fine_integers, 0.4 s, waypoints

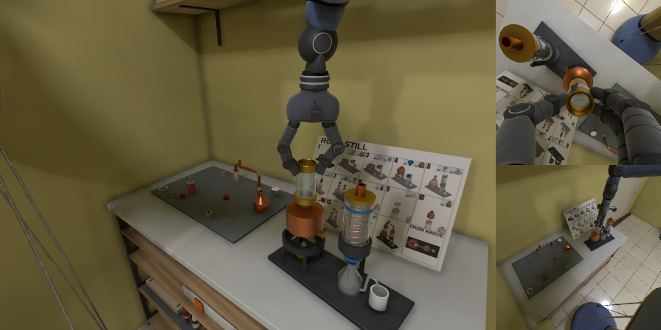R 617 -473 289, 0 4 -100, -49 87 4, 35, tips 0 -29 176, 15 29 177, -15 29 177. Base. Camera 102 -747 535, 68 62 -38, 65 -75 -5
61682,-47273,28934,-7868,30280,640,3523,0,-2892,17570,1517,2860,17727,-1517,2901,17743,0,0,0

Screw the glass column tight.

61643,-47170,27227,-7889,30264,640,2006,0,-596,16754,1517,907,17179,-1517,1175,17226,0,1,1
